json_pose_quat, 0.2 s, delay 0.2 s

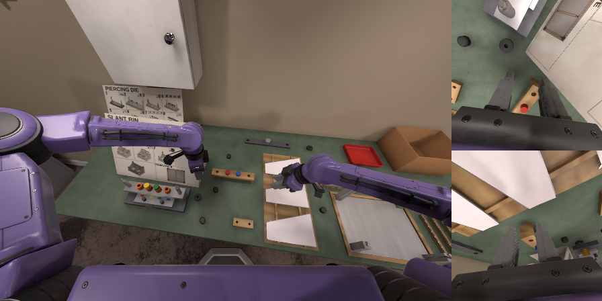R 412 -210 94, 22 42 -88, -88 47 0, 30. L 441 110 133, 0 1 -100, 98 21 0, 41. Base. Head 0 52. Camera 125 0 675, 62 0 -79, 0 -100 0
{"right": {"position": [0.412, -0.210, 0.094], "rotation": [0.209, -0.499, 0.831, 0.128], "gripper": 0.030}, "left": {"position": [0.441, 0.110, 0.133], "rotation": [0.004, -0.627, -0.779, -0.005], "gripper": 0.041}, "base": [0.000, 0.000, 0.000], "head": [0.001, 0.906]}

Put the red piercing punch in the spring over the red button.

{"right": {"position": [0.413, -0.210, 0.094]}, "left": {"position": [0.471, 0.013, 0.102], "rotation": [0.000, -0.627, -0.779, -0.003]}}
